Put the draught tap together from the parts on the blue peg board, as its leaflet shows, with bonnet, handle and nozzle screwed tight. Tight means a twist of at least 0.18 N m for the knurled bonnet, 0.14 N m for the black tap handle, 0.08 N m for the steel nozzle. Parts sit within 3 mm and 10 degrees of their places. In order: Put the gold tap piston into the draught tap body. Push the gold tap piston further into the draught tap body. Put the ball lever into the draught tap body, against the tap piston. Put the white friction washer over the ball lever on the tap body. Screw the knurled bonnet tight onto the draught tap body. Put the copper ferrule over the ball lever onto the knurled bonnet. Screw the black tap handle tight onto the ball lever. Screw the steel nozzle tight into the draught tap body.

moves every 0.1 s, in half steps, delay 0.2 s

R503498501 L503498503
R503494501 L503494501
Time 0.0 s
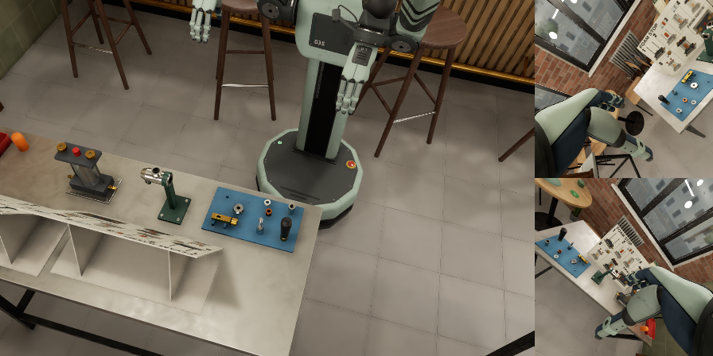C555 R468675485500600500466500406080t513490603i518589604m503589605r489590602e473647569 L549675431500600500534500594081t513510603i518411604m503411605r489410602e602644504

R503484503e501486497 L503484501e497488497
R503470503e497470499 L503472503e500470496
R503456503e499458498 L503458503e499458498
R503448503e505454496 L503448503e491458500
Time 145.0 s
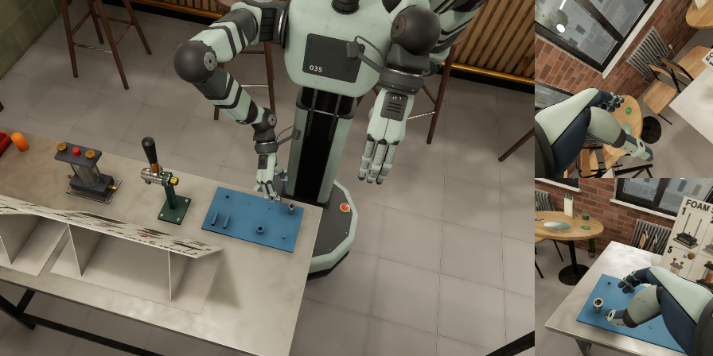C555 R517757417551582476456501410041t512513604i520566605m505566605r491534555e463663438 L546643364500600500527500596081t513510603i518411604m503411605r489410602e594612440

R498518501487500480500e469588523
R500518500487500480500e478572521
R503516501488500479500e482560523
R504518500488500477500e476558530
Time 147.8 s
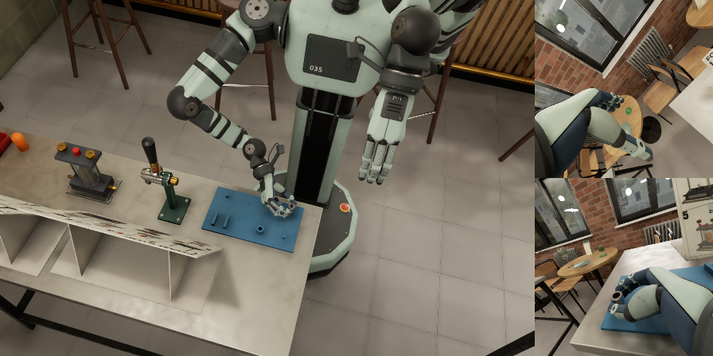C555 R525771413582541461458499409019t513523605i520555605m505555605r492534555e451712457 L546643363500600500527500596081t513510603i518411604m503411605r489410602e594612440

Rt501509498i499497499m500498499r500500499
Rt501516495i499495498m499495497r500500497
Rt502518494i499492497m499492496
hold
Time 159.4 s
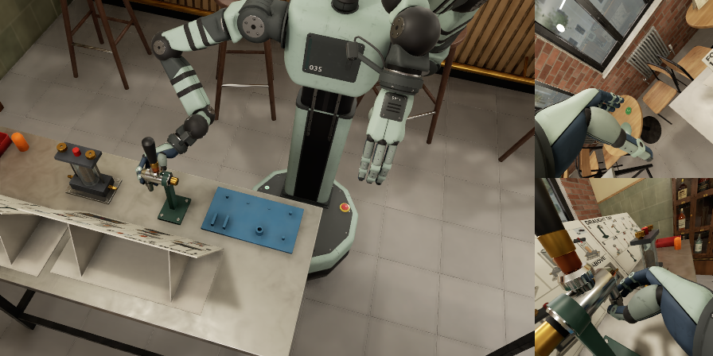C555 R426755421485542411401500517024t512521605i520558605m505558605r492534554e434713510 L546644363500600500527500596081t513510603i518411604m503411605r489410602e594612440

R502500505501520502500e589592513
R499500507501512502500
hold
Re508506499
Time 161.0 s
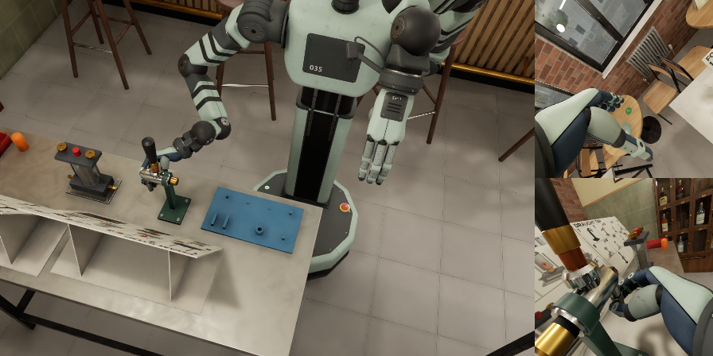C555 R426755421477542412403499524016t512525604i520554605m506554605r492534554e447728516 L546644363500600500527500596081t513510603i518411604m503411605r489410602e594612440

R493498499501424497500i498492498m500494498r500500498
R494498496502418499500r500500498
R492496497502412499500
R491496495500408500500t500516494i499491497r500501498e492484477
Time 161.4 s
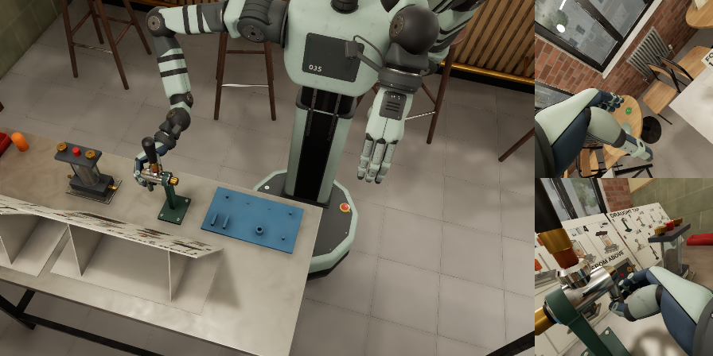C555 R426756421522541412403499475014t513526604i520553605m504551604r492534551e429695520 L545643364500600500527500596081t513510603i518411604m503411605r489410602e594612440

R493498494501410502500
R492496492501410502500
R495498494502424499500t500516495r500501498
R498496496499454498500
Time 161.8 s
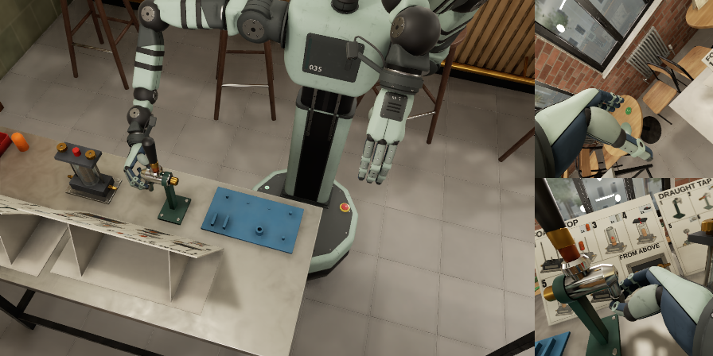C555 R425756421569542441436499423013t513527604i520553605m505552604r492535549e427690516 L546643364500600500527500596081t513510603i518411604m503411605r489410602e594612439

hold
hold
hold
R503496501499502503500t500514495m500495498r500501500
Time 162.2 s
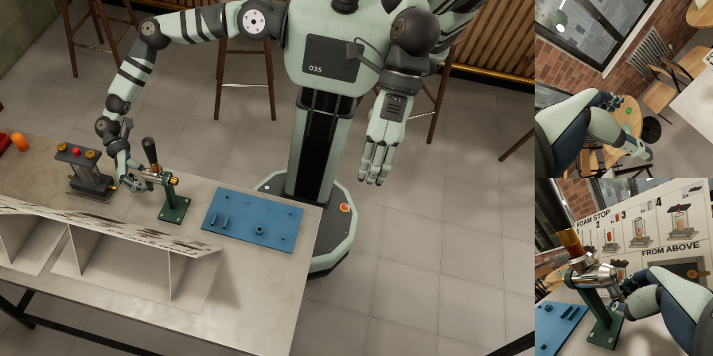C555 R425756420586541471468500405013t513526604i520553605m505552605r492536547e428697507 L546644363500600500527500596081t513510603i518411604m503411605r489410602e594612440

R503496501501504502500t500506498i499496499m500498499
R503496501500506500500t500499500i500499500m500499500r500499500
R503496503498510501500i500501500m500501500r500499500
R504496505498526501500
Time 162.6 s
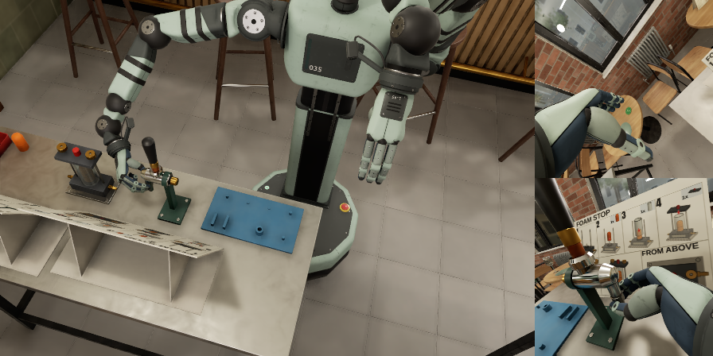C555 R425756420586542470467500406014t513526604i520554605m505552605r492536547e428696508 L546643364500600500527500596081t513510603i518411604m503411605r489410602e594612440

R506498508500548500500t501500500i500501500m500501500
R509498509500568500500t500499500i500502500m500502500
R510496509498580501500t500497500i500504500m500504500
R512496508498588501500i500503500
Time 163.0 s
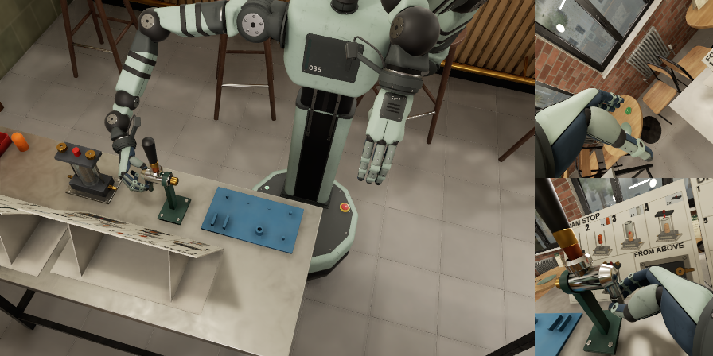C555 R425756420578542453449500414018t513524604i520555606m505554605r492535547e427692513 L546643363500600500527500596081t513510603i518411604m503411605r489410602e594612440

R511498506498590501500i500501500
R512498503500588500500r500499503
R512500501500584500500r500499504e524604489
R512500501500578500500m501500500r500500505
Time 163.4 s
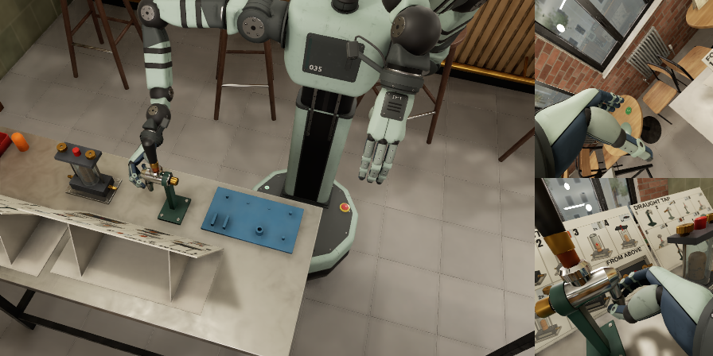C555 R426755421535542416408499460024t513522604i520558606m505557605r492535547e427688517 L546643364500600500526500596081t513510603i518411604m503411605r489410602e594612439

R511504504500560500500r500499505
R512502497500540500500r500499504e558614463
R512500492500532500500e583620480
R507498497500528500500e609624499
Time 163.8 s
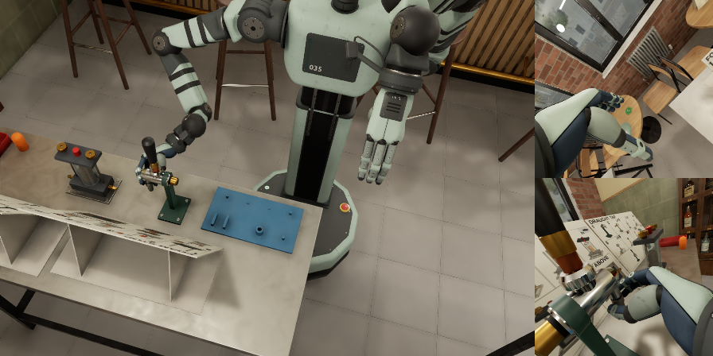C555 R426755421487541410401500514024t513521604i520558606m505558605r492534553e434712513 L546643364500600500527500596081t513510603i518411604m503411605r489410602e594612439

R501502506501520502500r500500501e581580505
hold
hold
R500498500
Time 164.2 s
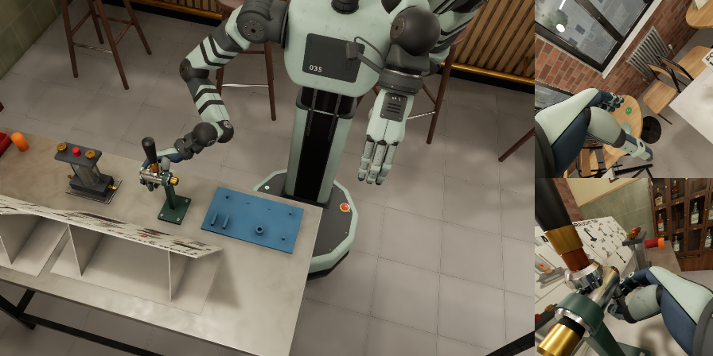C555 R427755421470542414406500533024t513521604i520558606m506558605r492533555e452734512 L546644363500600500527500596081t513510603i518411604m503411605r489410602e594612439

hold
hold
hold
R503496501
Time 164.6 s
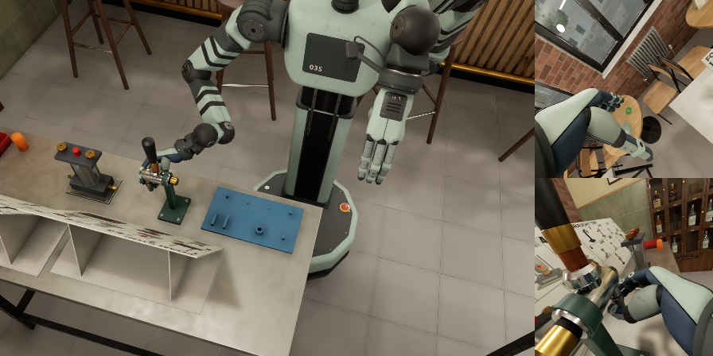C555 R426755421469542414406500534024t513521604i520558606m506558605r492533556e452734511 L546643364500600500527500596081t513510603i518411604m503411605r489410602e594612439

hold
hold
Ri499499500
R503500501500498500500t500504500i499495500m500496500
R503500503500496500500t500505500i500494500m500495500
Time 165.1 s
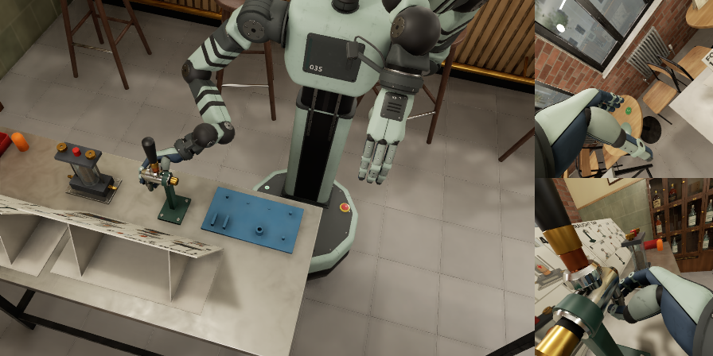C555 R426755421469542414406500534024t513521604i520558606m506558605r492533556e452734511 L546643364500600500527500596081t513510603i518411604m503411605r489410602e594612439

Ri500494500m500495500
Rt500499500i500498500m500495500
Rt500504499i499497499m500498499
R503498501500496500500t501511497i499494498m499496498r500500498
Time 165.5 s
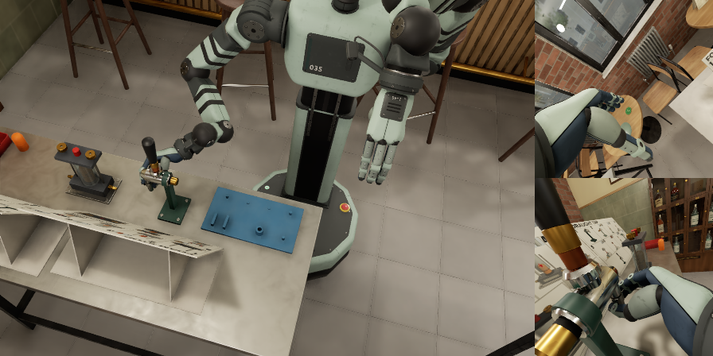C555 R426755421471542414405500532017t513524605i520554606m506554605r492533556e451733512 L546643364500600500527500596081t513510603i518411604m503411605r489410602e594612439

R498496501499474503500t501514496i499493498
R495494502499452503500t501512497m500496498r500500497e408378559
R491496504500438500500t501512496i499493498m500495498
R493496503499430498500t501515495i499492497r500500498
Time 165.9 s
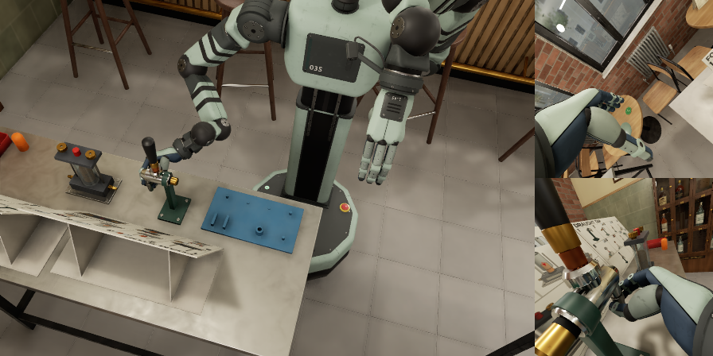C555 R426755420477541412403499524014t513526604i520553606m505553605r492534554e446728516 L546644363500600500527500596081t513510603i518411604m503411605r489410602e594612439

R494498501502424499500t501517494m500494497r500500498
R492498497502418499500m500495498r500500498
R492496497502414499500t501516495r500500498e481436473
R490496498502412499500r500500498
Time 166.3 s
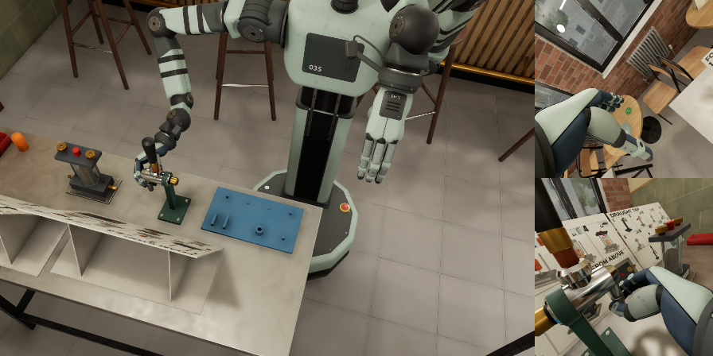C555 R426756420522541412403499475013t513526604i520552605m505551604r492534551e430696520 L546643364501600500527500596081t513510603i518411604m503411605r489410602e594612440

R489496496501408502500
R491498495500418500500
R493498494500432500500t500515495i498491497r500501499
R496494495500452500500
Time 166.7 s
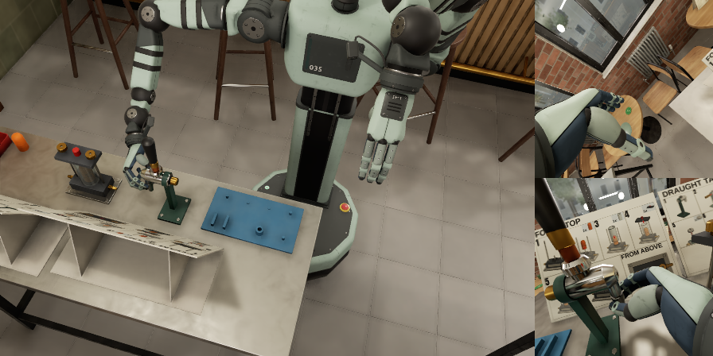C555 R426756420570542443437499422013t513526604i520553605m505552604r492534549e427690515 L546643364500600500527500596081t513510603i518411604m503411605r489410602e594612439

R497494499500478500500
R498496501498494501500
Ri499491497r500501499
hold
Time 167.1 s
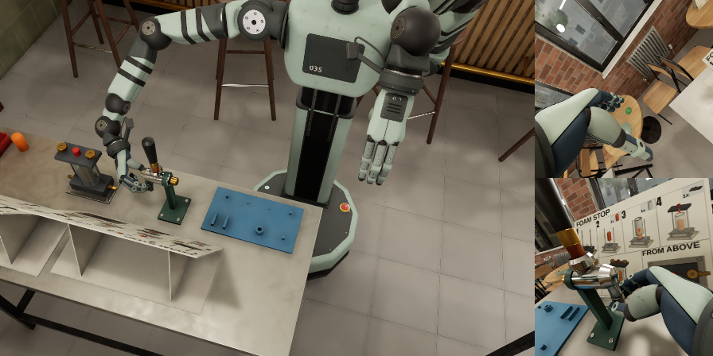C555 R425756420586541471468501405013t513526604i519553605m505552604r492534548e428697507 L546644363500600500527500596081t513510603i518411604m503411605r489410602e594612439

R503498503500500500500
hold
hold
hold
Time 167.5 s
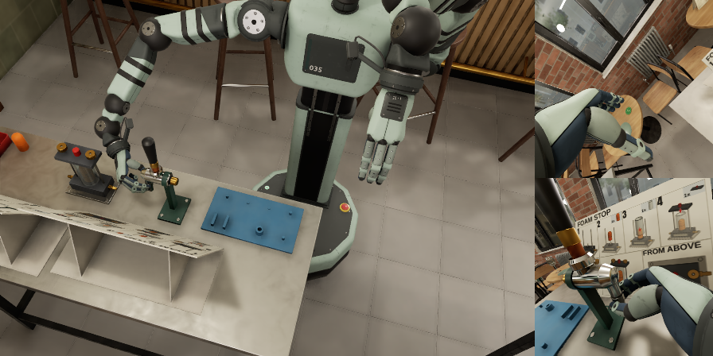C555 R425756420587541472469501405013t513526604i520553605m505552605r492535547e428697507 L546643364500600500527500596081t513510603i518411604m503411605r489410602e594612440

R503498503500500500500
hold
hold
hold
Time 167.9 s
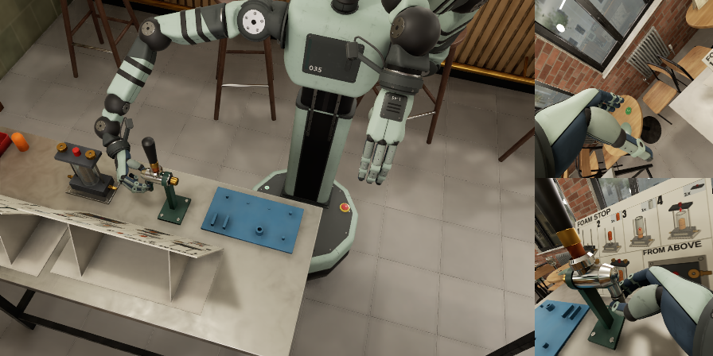C555 R426756420587541472469501405013t513527604i520553605m505552605r492535547e428697507 L546643363500600500527500596081t513510603i518411604m503411605r489410602e594612440

R501496502497504503500t500510497i499493498m500496498r500501500
R498496501497506503500t500503499i500498499m500499499r500501500
R498496501497506503500t500499500i500501500m500501500r500499500
R499496503499510503500r500499500
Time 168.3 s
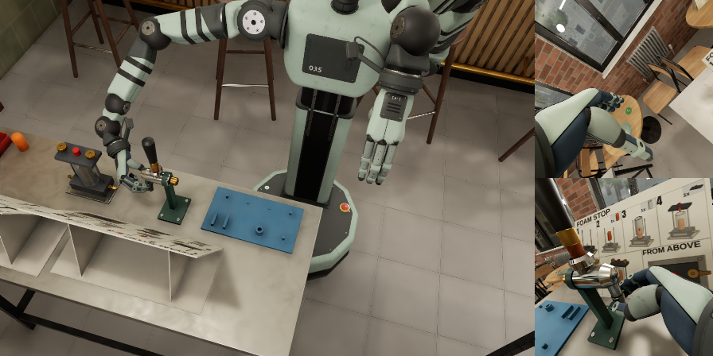C555 R425756420586541471468501405014t513527604i520553605m505552605r492536547e428697508 L546643363500600500527500596081t513510603i518411604m503411605r489410602e594612440

R500498504499528503500i500501500m500501500
R503498507499548503500t500500499m500501500
R509496509498568501500t500498500i500503500m500503500
R512494508497582499500t500498500
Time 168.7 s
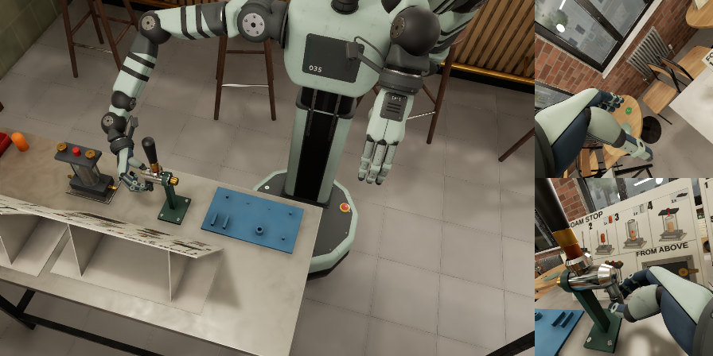C555 R425756420580543458454500411018t513524604i520555606m505554605r492535547e428695511 L546643363500600500527500596081t513510603i518411604m503411605r489410602e594612440

R514496507497588499500
R513498505498590501500t500499500m500501500r500499503
R511500504501588502500r500499505
R512500503501582502500t500499500m500501500
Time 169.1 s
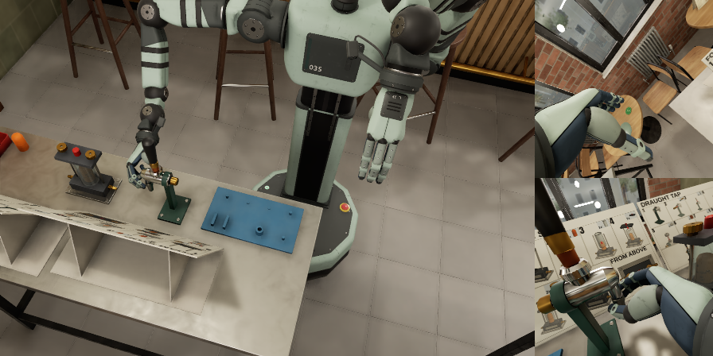C555 R426755421543542420412499453022t513522604i520558606m505557605r492535547e427687517 L546643364500600500526500596081t513510603i518411604m503411605r489410602e594612439

R513498501498576501500r500500505
R511500500500560500500e553638467
R512502497502542499500e560618467
R513500494500532500500e581620481
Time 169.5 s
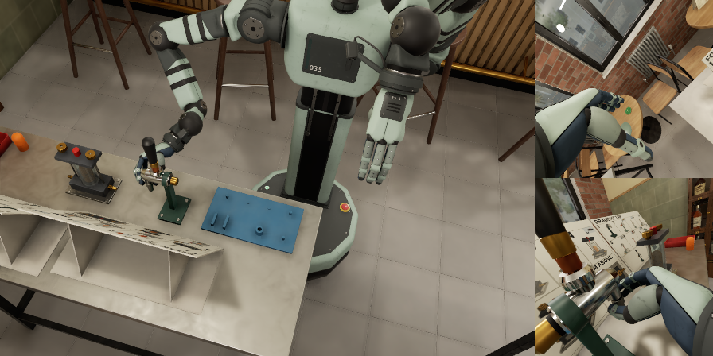C555 R426755421492541409400499509024t513521604i520558606m505558605r492534554e431705515 L546643364500600500527500596081t513510603i518411604m503411605r489410602e594612439

R509498496500530500500e612628496
R501500506501520502500e587586503
R499500507
R499498503499502503500
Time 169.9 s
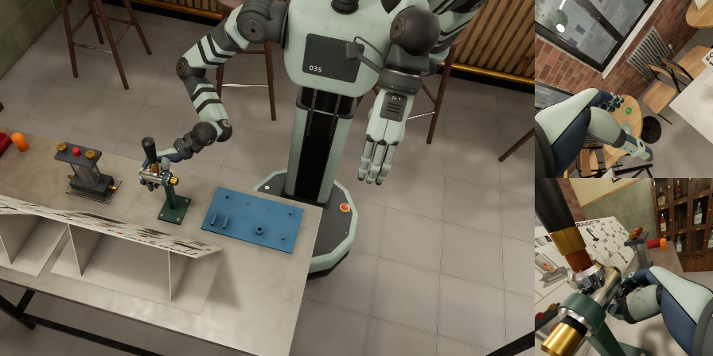C555 R427755420471543414405501532024t513521604i520558606m505558605r492534555e449731511 L546643363500600500527500596081t513510603i518411604m503411605r489410602e594612439

hold
hold
R502498499500498500500t500501500i500497499m500499500
R503498501500496500500t500504500i500494499m500496500
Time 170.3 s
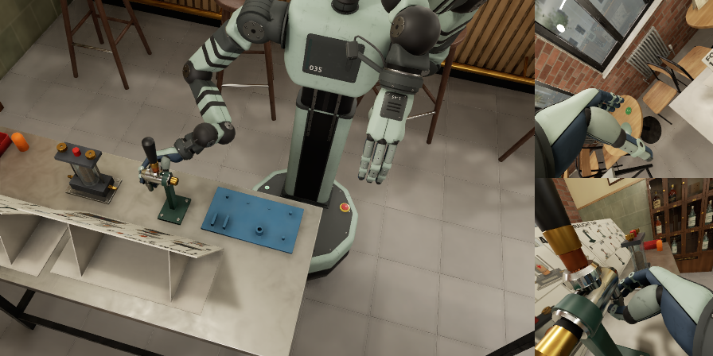C555 R426755421469542415406499534024t513521604i520558606m505558605r492534555e453735512 L546643364500600500527500596081t513510603i518411604m503411605r489410602e594612440

Ri500495500
Rt500504500i500496500m500496500
Rt500499500i500502500m500496500
R500498500500496500500m500496500
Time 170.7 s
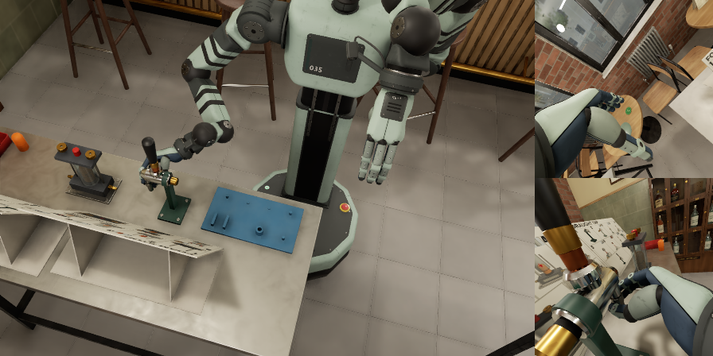C555 R426755421471542414405499532018t513523604i520554605m505554605r492534555e452734512 L546643364500600500527500596081t513510603i518411604m503411605r489410602e594612440

R496496502499476503500t500503500i499498500m500499500
R495496502499452503500t501510498i499494499m500498499r500500499e408376559
R495496502500438500500t501512497i499493499m500497498r500500498
R495498502499432498500t501513496i499494498m500495497
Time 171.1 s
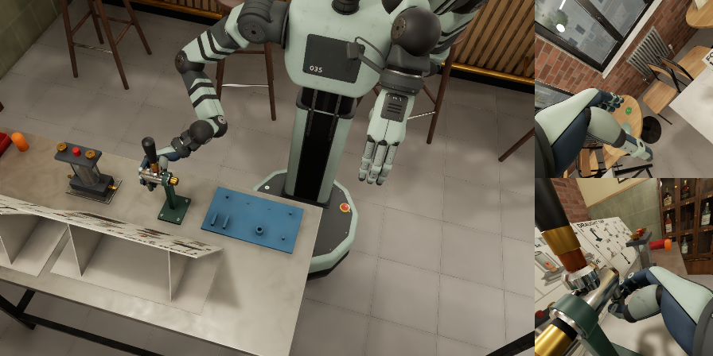C555 R426755421480542411402498520018t513523605i520554605m505553605r492534555e447729516 L546644363500600500527500596081t513510603i518411604m503411605r489410602e594612440

R496500500501428497500t501514495r500500498
R495498498502420499500t501515495i499494498m500494498r500500498
R493496499502414499500t501516495i499493498m500493498r500500498
R488496499502412499500i499492498r500500498e491474480
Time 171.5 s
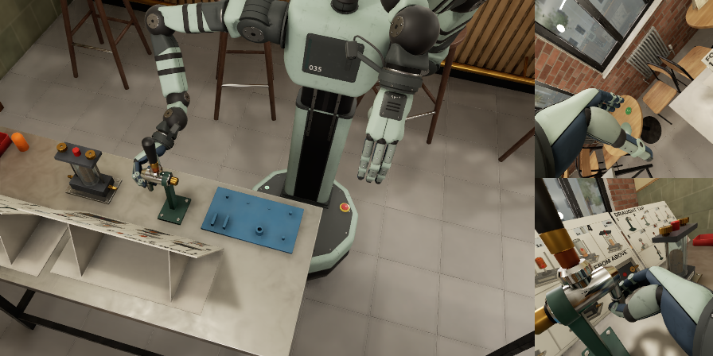C555 R426755420527542413405498470014t513525604i520552605m505552604r492534552e430697520 L546643364500600500527500596081t513510603i518411604m503411605r489410602e594612440

R488496499500410500500t500514496r500500498e496512471
R489496496500412500500r500500498e500538461
R492496497501418502500e502548445
R493496499500446500500t499514495r500501498
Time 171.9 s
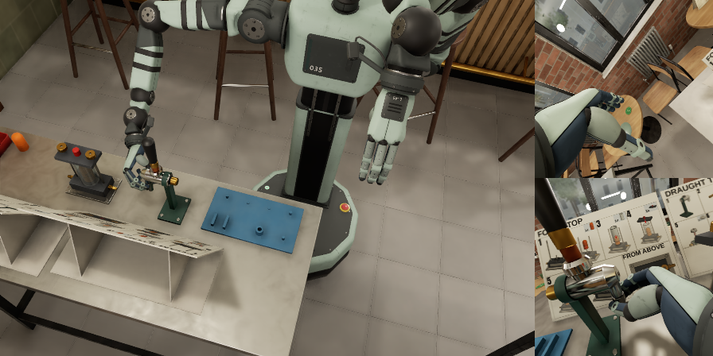C555 R426756420571542444439499421012t514526604i520551605m505551605r492534550e427689516 L546643364500600500527500596081t513510603i518411604m503411605r489410602e594612439

R496494500
R496494502498494501500
hold
Rt499514495i499492497r500501499
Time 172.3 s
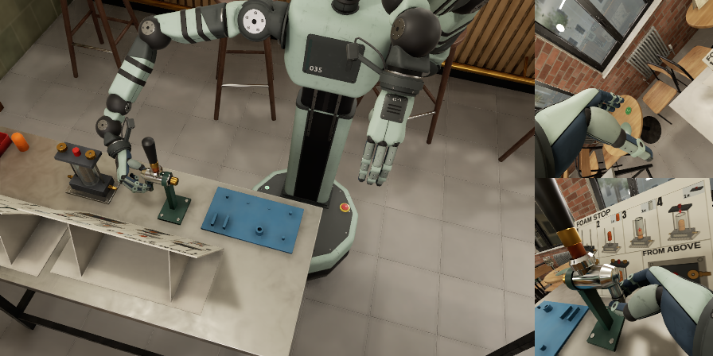C555 R426755420586542471468500405012t514526604i520551605m505551605r492535548e428696508 L546644363500600500527500596081t513510603i518411604m503411605r489410602e594612439

hold
R501498502500500500500
hold
hold
hold
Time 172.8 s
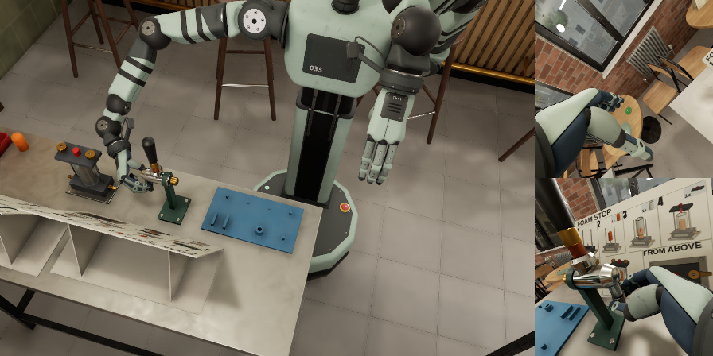C555 R426756420586541471468500405012t514527604i520551605m505552605r492536547e428697507 L546643363500600500527500596081t513510603i518411604m503411605r489410602e594612440

R497496503497502503500t499508497i499495498m500496498
R495494504497506503500t500501500i500499500m500499500
Rt500499500i500501500m500501500
R497496503498508501500
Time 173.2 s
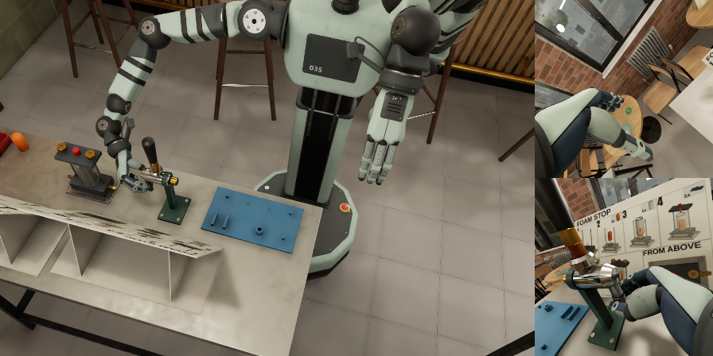C555 R426756420586542470467500406013t514526604i521552605m505552605r492536547e427696507 L546644363500600500527500596081t513510603i518411604m503411605r489410602e594612440

R498498505498528501500m500500499
R503496507499550503500t500500499i500500499m500500499
R510496507498568501500t500498500i500502500m500503500
R511494506496580502500t500497499i499502499
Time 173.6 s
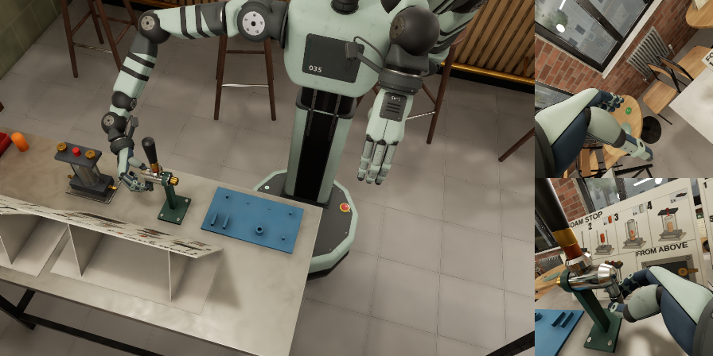C555 R425756421580542458453500412017t514524604i521555606m505553605r492536547e427694511 L545643364500600500527500596081t513510603i518411604m503411605r489410602e594612440

R511494506498588501500t500498500
R511496506497590499500i500502500m500502500r500499502
R512498503498588501500t499500501r500499504
R512500503498584501500t499500501i500501501r500499504e522604486
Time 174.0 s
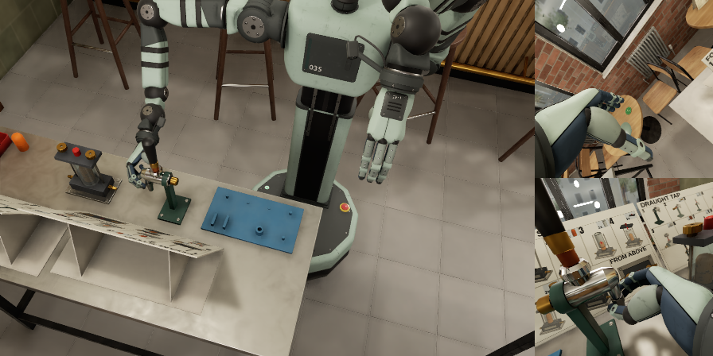C555 R425755421542542420412499453022t514522604i520557605m505556605r492536547e427687517 L546643364500600500527500596081t513510603i518411604m503411605r489410602e594612439

R513500501500576500500r500499505e542640472
R512504501502558499500r500499504
R510502498502540499500r500499504e551606466
R510498493500528500500e568606485
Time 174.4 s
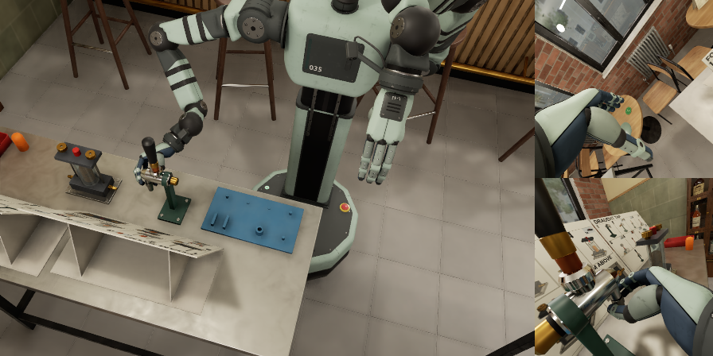C555 R426755421491541409400500509024t513521605i520558606m505558605r492534552e431705514 L546643364500600500527500596081t513510603i518411604m503411605r489410602e594612439

R511498495498526501500e599620502
R502500505501522502500e597598507
R499500507
R501498502499504503500
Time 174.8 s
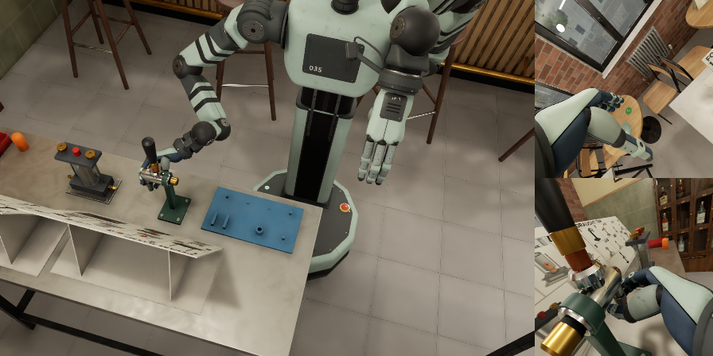C555 R427755420472542413405500530024t513521605i520558606m505558605r492534555e446729511 L546643363500600500527500596081t513510603i518411604m503411605r489410602e594612439

hold
hold
hold
R503500503500498500500t500504500i500495500m500496500
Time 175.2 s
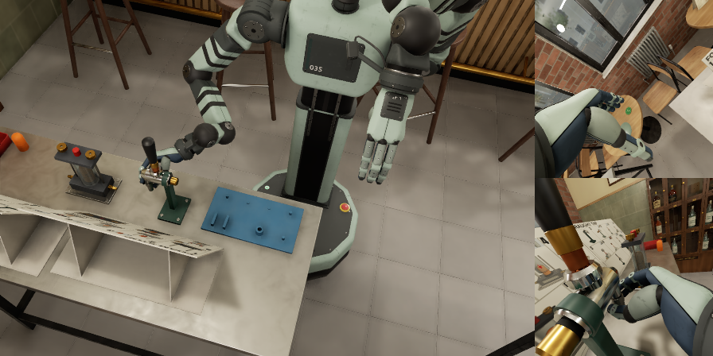C555 R426755421469542415406499534024t513521605i520558606m505558605r492534555e453735511 L546643364500600500527500596081t513510603i518411604m503411605r489410602e594612439

R503502503500496500500t500506500i500493500m500495500
R502500504500496500500i500493500m500495500
Rt499500500i499498500m500495500
R503498501i499499499m500497500
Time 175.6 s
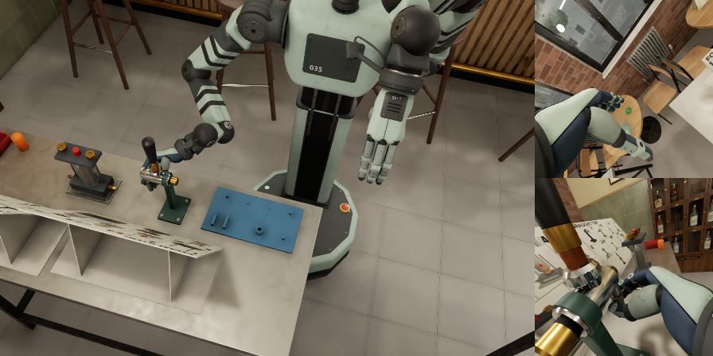C555 R426756421471542414405499532017t513524605i521554606m505554605r492534555e452734512 L546643364500600500527500596081t513510603i518411604m503411605r489410602e594612439

R503498501500496500500t500509498i499494498m500498499
R498496501499476503500t501516495i499491497m500496497r500500498
R495496502499452503500e409378556
R493496503498438501500i499491498m500495498r500500497
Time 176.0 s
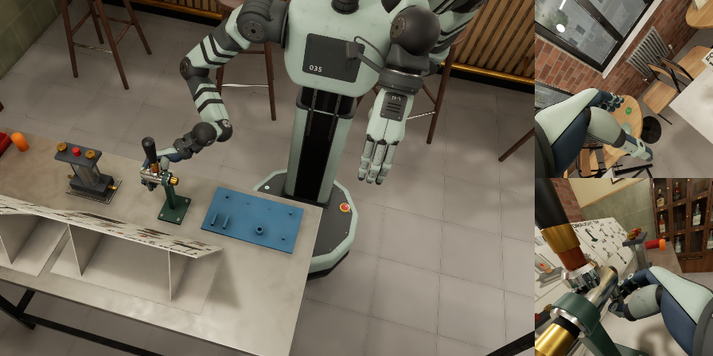C555 R426756421474542413404499529015t513525605i520554606m505552606r492534555e451733513 L546644363500600500527500596081t513510603i518411604m503411605r489410602e594612439

R495496502499430498500t501516495i499491497
R494496501501424497500t501518494i498490497m500494498r500500498
R492496497502418499500r500500498
R492496497503414501500r500500498e481434478
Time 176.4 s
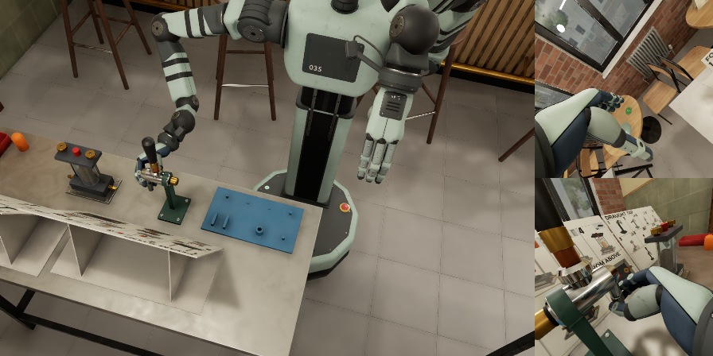C555 R426756420515541410402498482013t513526605i521552606m505551605r492534552e432703521 L545643364500600500527500596081t513510603i518411604m503411605r489410602e594612439

R491496495500414500500r500500498
R491498495500414500500e498522470
R493498494501420502500r500501498e501538462
R495498494501424502500
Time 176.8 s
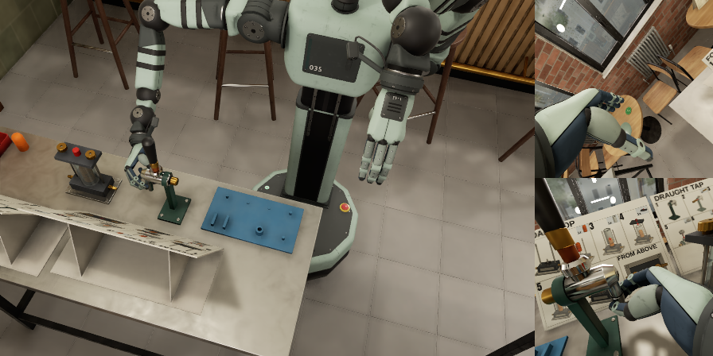C555 R426756420565541436430499429013t513526604i520552606m506551604r492534550e427689517 L546643364500600500527500596081t513510603i518411604m503411605r489410602e594612439

R496498495499448498500
R499496498500478500500
Rr500501499
hold
